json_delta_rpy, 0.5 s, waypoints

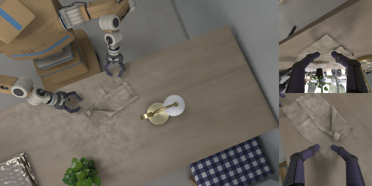R 527 121 803, 26 53 -81, 89 -45 0, 29, tips 0 -23 146, 0 22 147. L 447 363 803, 53 -26 -81, 44 90 0, 30, tips 0 24 146, 0 -23 146. Camera 772 382 1937, -16 6 -99, 37 93 0

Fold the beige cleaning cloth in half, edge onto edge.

{"right": {"position": {"x": 0.7, "y": -3.0, "z": -30.9}, "rotation": {"roll": -0.3, "pitch": -0.4, "yaw": 2.0}, "grip": 0.24, "thumb": {"thumb_x": 0.0, "thumb_y": -0.2, "thumb_z": 0.1}, "index": {"index_x": 0.0, "index_y": 0.3, "index_z": 0.1}}, "left": {"position": {"x": 0.4, "y": 2.7, "z": -30.5}, "rotation": {"roll": 0.0, "pitch": 0.1, "yaw": -2.0}, "thumb": {"thumb_x": 0.0, "thumb_y": -0.1, "thumb_z": 0.1}, "index": {"index_x": 0.0, "index_y": 0.1, "index_z": 0.2}}}
